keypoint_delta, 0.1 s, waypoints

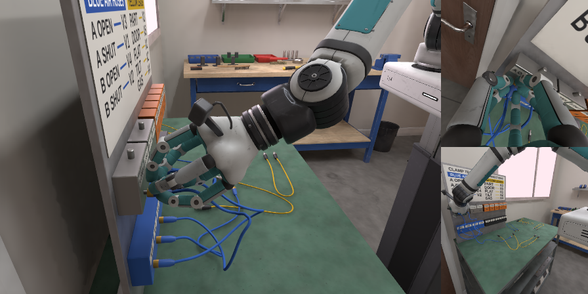R -85 234 351, -86 51 -6, 10 27 96, 16, tips 0 -17 145, 14 -5 145, 8 11 144, -8 16 146, -15 -7 146. Base. Camera 520, 0 45 90, 100 -1 0

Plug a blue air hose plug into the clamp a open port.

R500498500499497489501503511t500494501i508498501m506508502r493503500l491501501 B500500500
